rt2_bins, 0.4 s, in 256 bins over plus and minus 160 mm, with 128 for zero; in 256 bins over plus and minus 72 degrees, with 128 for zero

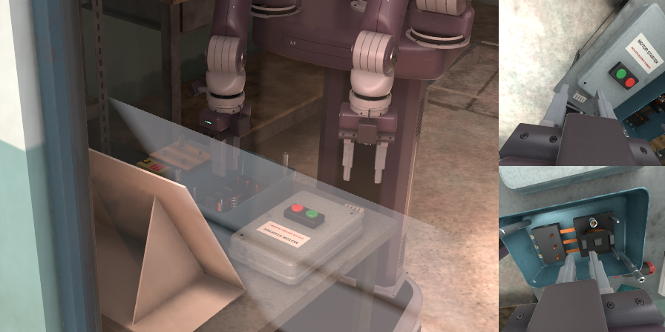R 466 -87 91, 0 0 -100, 98 -20 0, 25. L 459 184 144, 0 0 -100, 32 -95 0, 43. Base. Camera 1707 577 827, -79 -39 -46, -45 89 2

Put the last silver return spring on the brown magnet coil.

0 78 67 128 128 128 128 169 128 128 128 128 128 128 138 128 128 128
